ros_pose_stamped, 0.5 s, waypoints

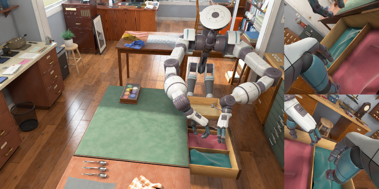R 1021 -96 864, 4 9 -99, 34 94 10, 25, tips 21 36 153, 30 81 154, 6 81 154. L 930 68 767, 24 14 -96, -94 27 -20, 69, tips 21 -13 153, 30 -103 155, 6 -103 154. Base. Camera 2113 -293 1849, -83 -13 -55, -16 99 0
right_pose: {position: {x: 1.0207, y: -0.0957, z: 0.8641}, orientation: {x: 0.173, y: 0.984, z: 0.049, w: 0.010}}
right_gripper: {position: 0.0249}
right_thumb: {thumb_x: 0.0213, thumb_y: 0.0356, thumb_z: 0.1529}
right_index: {index_x: 0.0299, index_y: 0.0810, index_z: 0.1544}
right_middle: {middle_x: 0.0059, middle_y: 0.0808, middle_z: 0.1545}
left_pose: {position: {x: 0.9299, y: 0.0684, z: 0.7670}, orientation: {x: -0.605, y: 0.783, z: -0.020, w: 0.140}}
left_gripper: {position: 0.0693}
left_thumb: {thumb_x: 0.0211, thumb_y: -0.0133, thumb_z: 0.1532}
left_index: {index_x: 0.0301, index_y: -0.1030, index_z: 0.1547}
left_middle: {middle_x: 0.0059, middle_y: -0.1031, middle_z: 0.1542}
base: {forward: 0.0000, left: 0.0000, turn_left: 0.000}

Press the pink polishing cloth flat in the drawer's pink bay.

right_pose: {position: {x: 1.0207, y: -0.0959, z: 0.8642}, orientation: {x: 0.173, y: 0.984, z: 0.049, w: 0.010}}
right_gripper: {position: 0.0252}
right_thumb: {thumb_x: 0.0218, thumb_y: 0.0357, thumb_z: 0.1531}
right_index: {index_x: 0.0299, index_y: 0.0812, index_z: 0.1545}
right_middle: {middle_x: 0.0058, middle_y: 0.0808, middle_z: 0.1547}
left_pose: {position: {x: 0.9334, y: 0.0677, z: 0.7323}, orientation: {x: -0.605, y: 0.783, z: -0.022, w: 0.142}}
left_gripper: {position: 0.0695}
left_thumb: {thumb_x: 0.0211, thumb_y: -0.0131, thumb_z: 0.1532}
left_index: {index_x: 0.0301, index_y: -0.1024, index_z: 0.1547}
left_middle: {middle_x: 0.0059, middle_y: -0.1032, middle_z: 0.1543}
